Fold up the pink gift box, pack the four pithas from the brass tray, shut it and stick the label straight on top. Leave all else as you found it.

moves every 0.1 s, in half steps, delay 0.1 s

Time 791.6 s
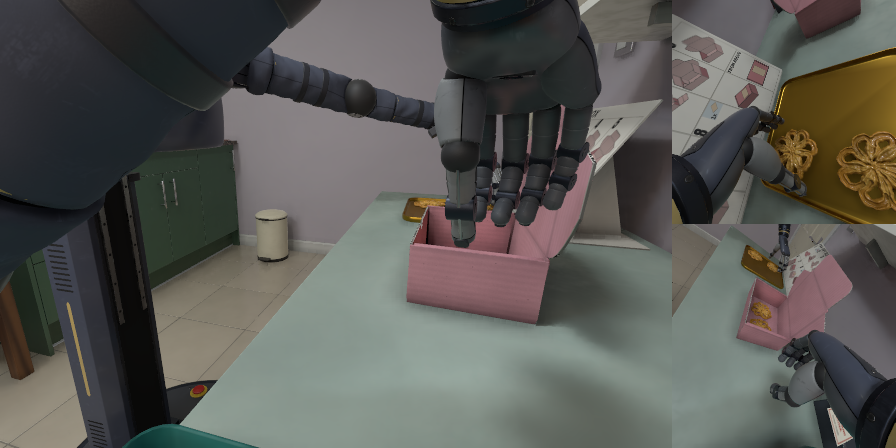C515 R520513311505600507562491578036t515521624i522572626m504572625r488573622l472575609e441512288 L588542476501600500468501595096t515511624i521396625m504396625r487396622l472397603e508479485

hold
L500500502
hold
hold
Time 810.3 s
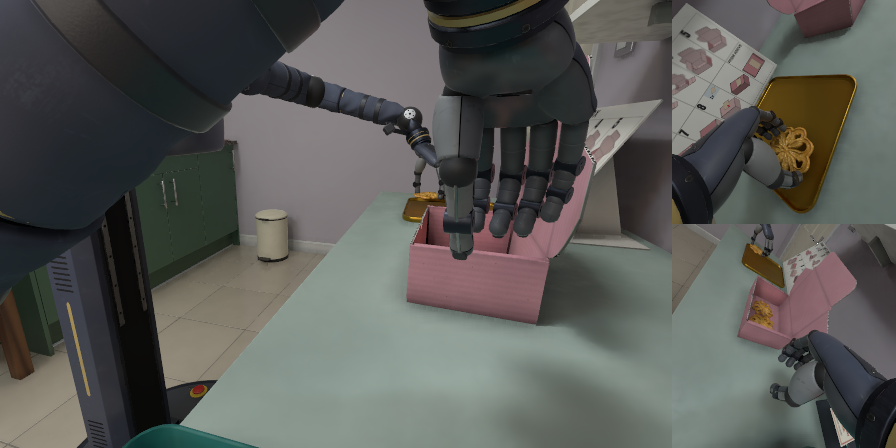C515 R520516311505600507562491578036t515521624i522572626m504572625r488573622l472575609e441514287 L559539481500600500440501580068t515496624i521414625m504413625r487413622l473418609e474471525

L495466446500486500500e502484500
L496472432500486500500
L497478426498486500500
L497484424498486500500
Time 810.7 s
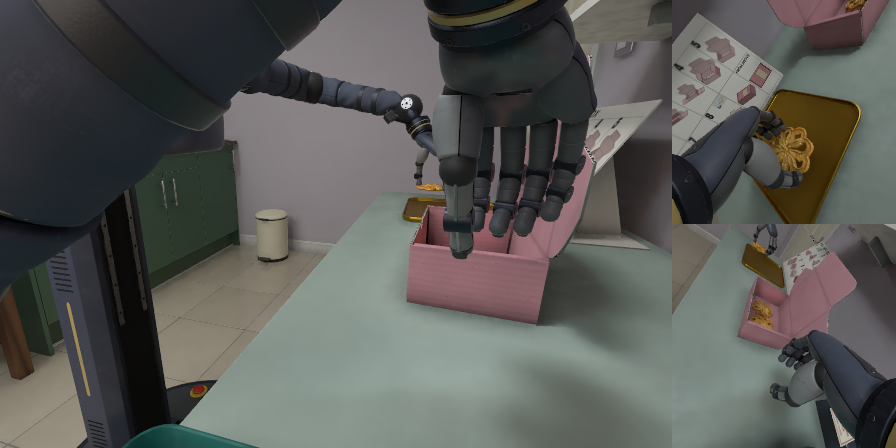C515 R520515311505600507562491578036t515521624i522572626m504572625r488573622l472575609e441514288 L558532470501600500433501575068t515496624i521414625m504413625r487413622l473418609e475468525

L498484422500486500500
L497484424500486500500
L497482424500486500500e533492480
L497482424500484500500
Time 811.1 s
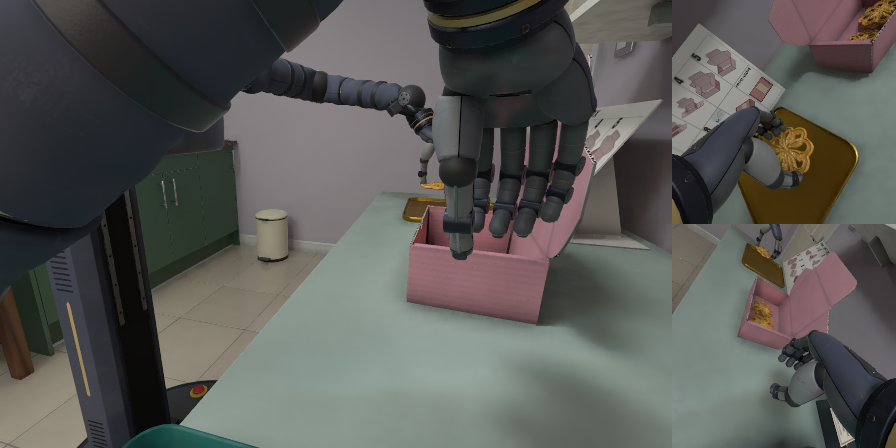C515 R520516311505600507562491578036t515521624i522572626m504572625r488573622l472575609e441514288 L557529453501600500426501567068t515496624i521414625m504413625r487413622l473418609e480468522

L497482424500484500500
L497484424498486500500
L497484426500486500500
L497484426500486500500
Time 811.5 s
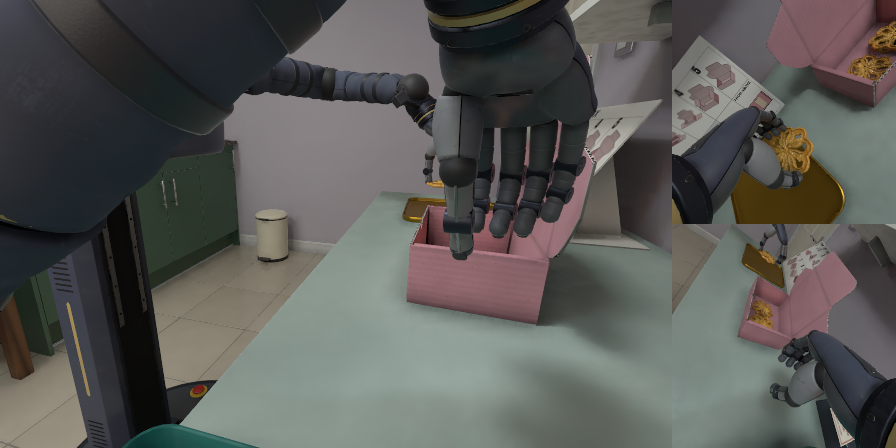C515 R520516311505600507562491578036t515521624i522572626m504572625r488573622l472575609e441515287 L557525437501600499419501558068t515496624i521414625m504413625r487413622l473418609e488467515

L497482424500486500500
L495486423500486500500e545492448
L493488425500486500500
L485492425500488500500
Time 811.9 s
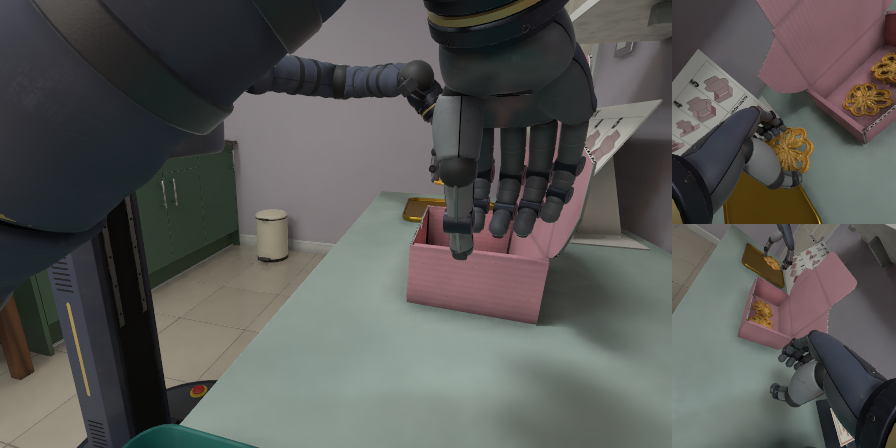C515 R520516311505600507562491578036t515521624i522572626m504572625r488573622l472575609e441515287 L556522420501600500413501549068t515496624i521414625m504413625r487413622l473418609e498466505

L481498425500490500500
L479500424500490500500
L481500425500490500500e536498434
L481500425500490500500
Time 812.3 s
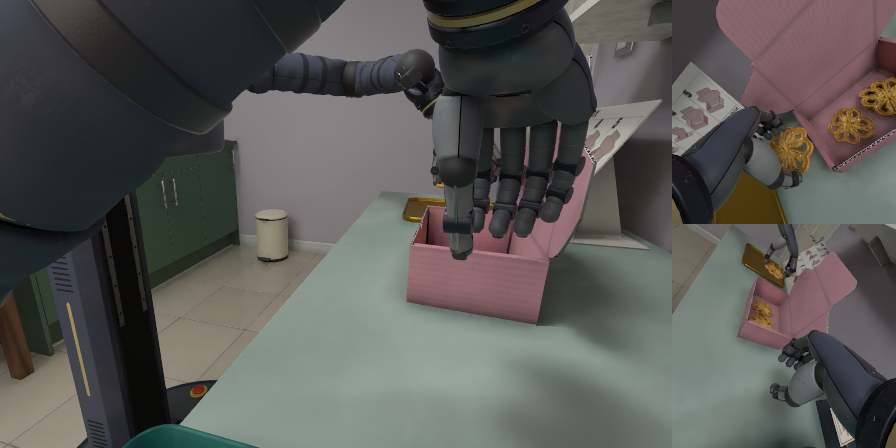C515 R520516311505600507562491578036t515521624i522572626m504572625r488573622l472575609e441515287 L552521404501600500409501541068t515496624i521414625m504413625r487413622l473418609e506467492

L481502425500490498500
L481506425500492500500
L484516431500494500500
L488534449e512514449
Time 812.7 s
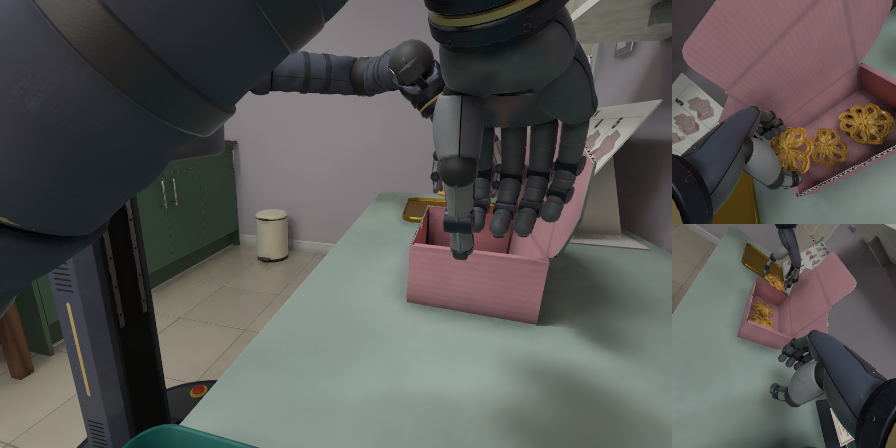C515 R520516311505600507562491578036t515521624i522572626m504572625r488573622l472575609e442515287 L548521387501600500406501535068t515496624i521414625m504413625r487413622l473418609e513467476

L494554468
L499554485
L500546498
L502538502
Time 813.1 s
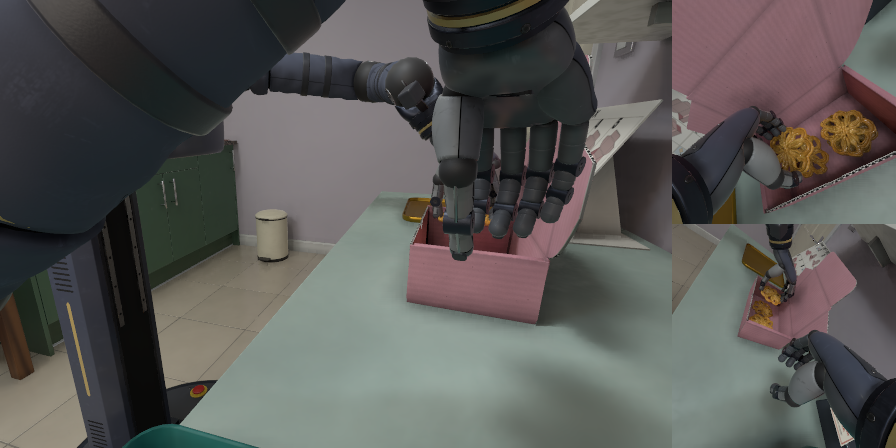C515 R520516311505600507562491578036t515521624i522572626m504572625r488573622l472575609e441515287 L546531379501600500406501534068t515496624i521414625m504413625r487413622l473418609e514472468

L499536504
L498536502
L500536500e499514496
L500528500
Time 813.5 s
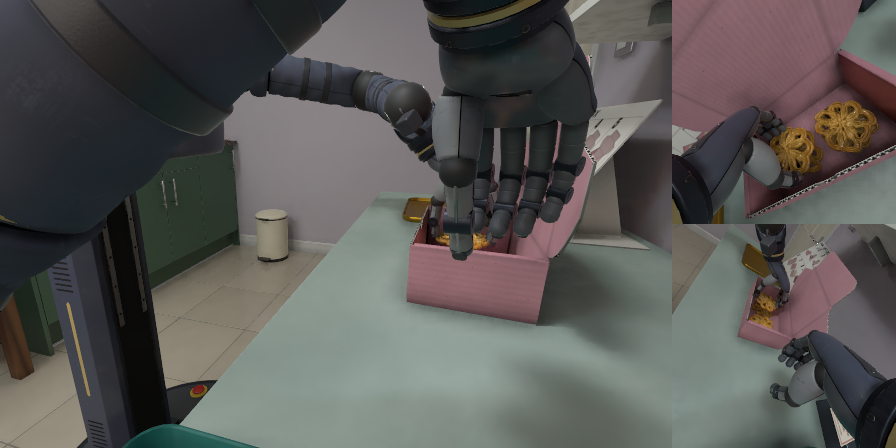C515 R520516311505600507562491578036t515521624i522572626m504572625r488573622l472575609e441515287 L546539380501600500406501534068t515496624i521414625m504413625r487413622l473418609e514477468

L500518500
L500512500
L502508500
hold
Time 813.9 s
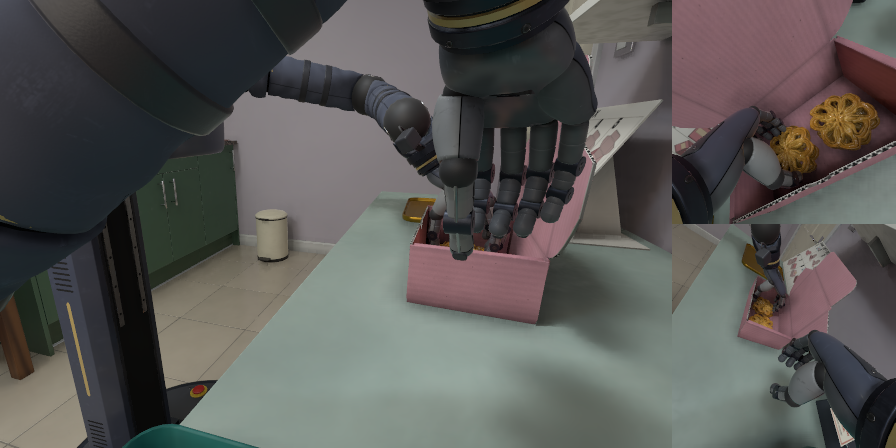C515 R520516311505600507562491578036t515521624i522572626m504572625r488573622l472575609e441515287 L546544379501600500406501534068t515496624i521414625m504413625r487413622l473418609e514479467

hold
hold
Rt500492500i499508500m500509501r500508500l500508500 L500502500t500496500i500502500m500501499
Rt500484500i499516500m500517501r500514500l501514500 Lt501500500i500501500m500501500
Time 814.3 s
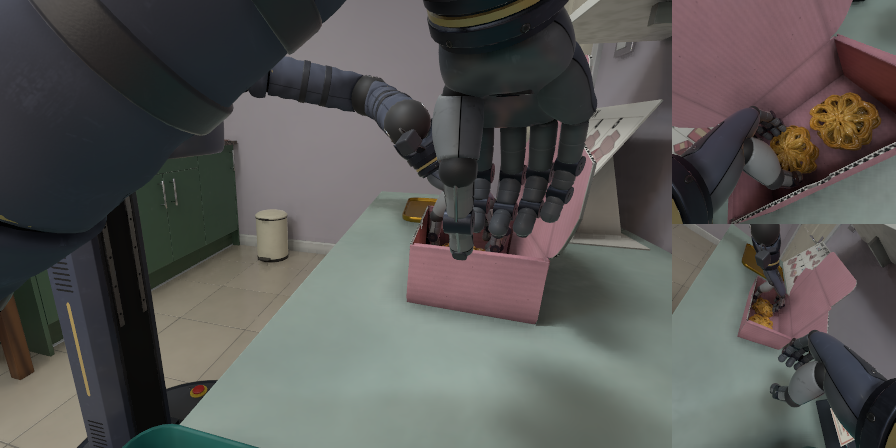C515 R520516311505600507562491578036t515521624i521573626m504572625r488573622l472575609e441515287 L546545379501600500406501534068t515496624i521414625m504413625r487413622l473418609e514479467

Rt500478500i500522500m500522500r500517501l501517498 Lt500501500i500498500m500498500r500498500l500498500
Rr500516500l501511497 L498498502t500503500i500497500m500497500r500497500l500497500
Rl500508497 L498492502t500504500i500496500m500495500r500495500
L500482500t500507500i500492500m500492500r500492500l500492499
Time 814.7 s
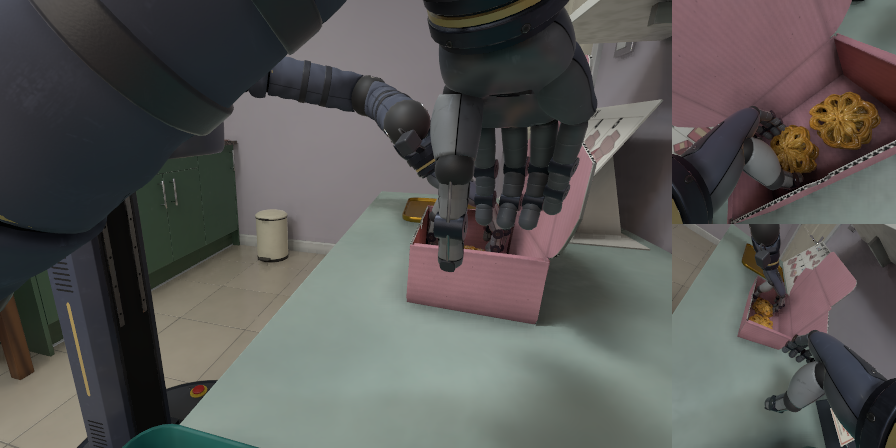C515 R520516311505600507562491578080t515499625i521595626m504594625r487593622l474591608e441515287 L546544380501600500406501534072t515499624i521411625m504411625r487411622l473415609e514479467

R500500502504504501500m500501500 L502472500t500507500i500490500m500491500r500491500l500488497
R501500504510512500500 L502464500t500504500i500493500
R503502505518518500500 L500448500l500493497e503468505
R503504507522522501500 L498436502
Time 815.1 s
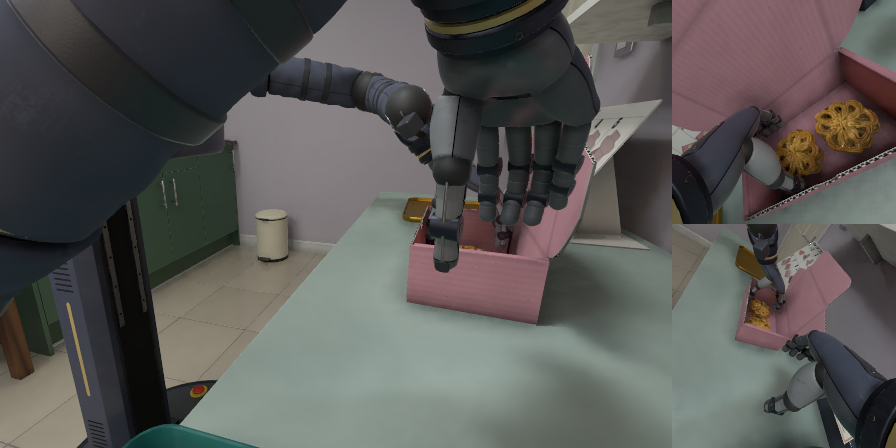C515 R521516311506599512567487573083t515498624i521596626m504596625r487596622l473597606e441516288 L546538380501600500406501534089t515506624i521401625m504402625r487401622l473404606e514477468

R503502507524524501500 L499432504
R504504509524526501500 L500438512496500501500
R506506509524526501500 L499452533484504501500
R504504511524524501500 L499468553473506501500e470500594
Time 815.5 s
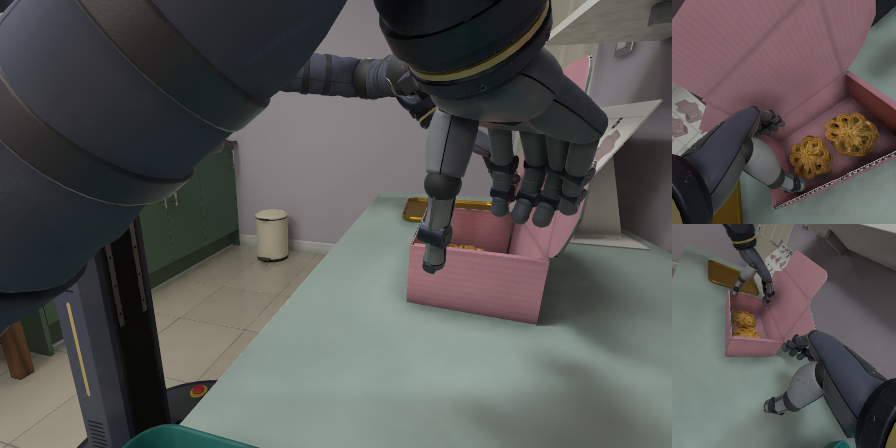C515 R522517314509595529579475556083t515498624i521596626m504596625r487596622l473597606e437521291 L546524381501600497406502534089t515505624i521401625m504402625r487401622l472401605e514470471

R504502511524524501500e481526525 L498478567469508500500
R502504511524526501500 L498482569467508499500e449510610
R502508509524526503500 L504490562467508501500
R505504507524524501500 L511488553465508501500
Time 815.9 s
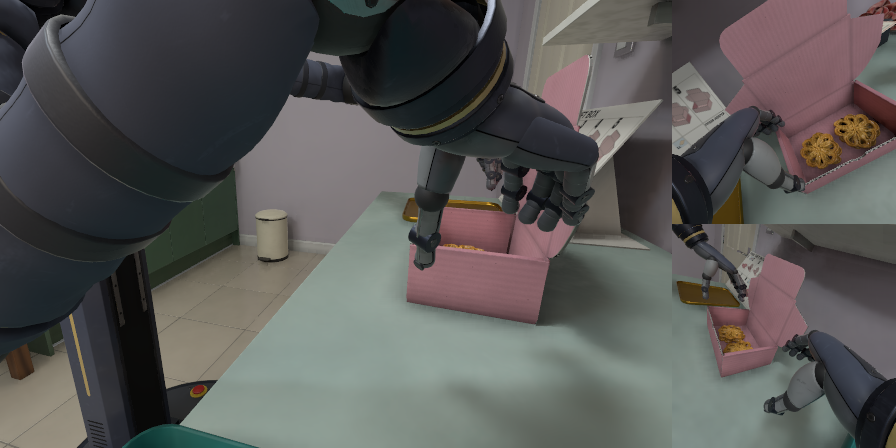C515 R523517316516588544588467535083t515498624i521596626m504596625r487596622l473597606e432527296 L546519394500597474408510538089t515505624i521401625m504402625r487401622l472401605e506471493

R502506509524524501500 L517498548467508501500
R502506511524524501500 L524500544467508501500
R502506511524524501500 L526504542467508501500
R503506507522524501500 L524506540467508501500
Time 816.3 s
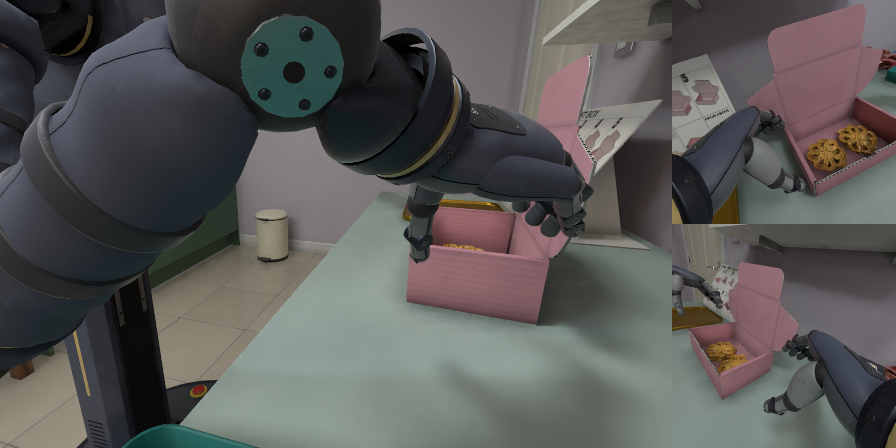C515 R524518319524579556592463511083t515498624i521596626m504596625r487596622l473597606e428533302 L550518404497587451410519540089t515505624i521401625m504402625r487401622l472401605e495474508

R503504507520522502500 L519504535471508500500
R503504507518518502500 L516502530476506499500
R503504507516516501500 L515502526478504499500
R503506507516516499500 L515504526477504501500
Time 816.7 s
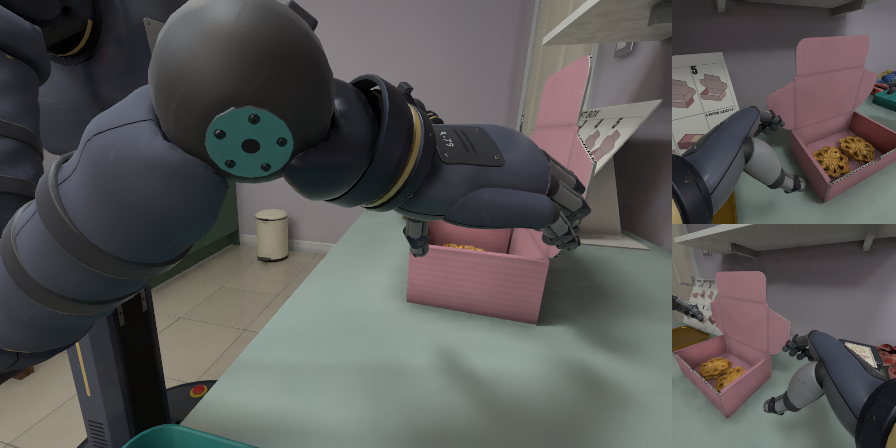C515 R525518320533570563593464491083t515498624i521596626m504596625r487596622l473597606e424538309 L555518410494575434412527540089t515505624i521401625m504402625r487401622l472401605e489474514

R501504506516518499500 L517502528478504499500
R500504508514514501500 L513504525480504500500
R501502506510510500500 L511502517484504499500
R502502502506506501500 L507500507
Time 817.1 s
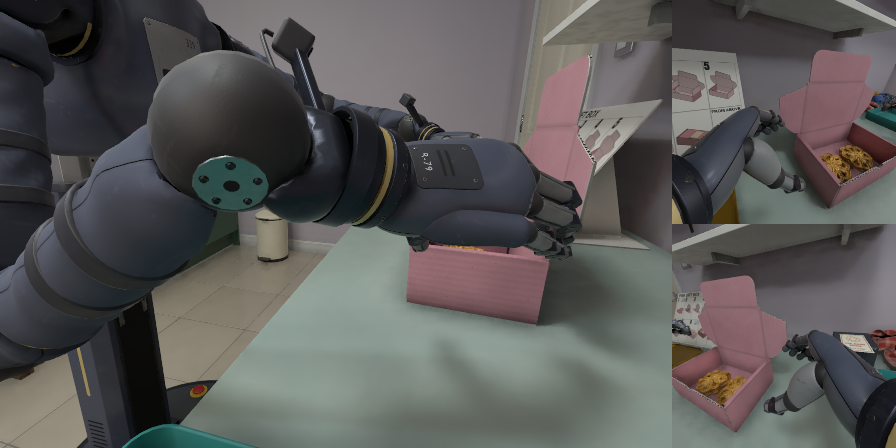C515 R525519322540563566591466477083t515498624i521596626m504596625r487596622l473597606e421541316 L558519415491564424413533538089t515505624i521401625m504402625r487401622l472401605e484485515

L502500500496502499500
R500500500
hold
hold
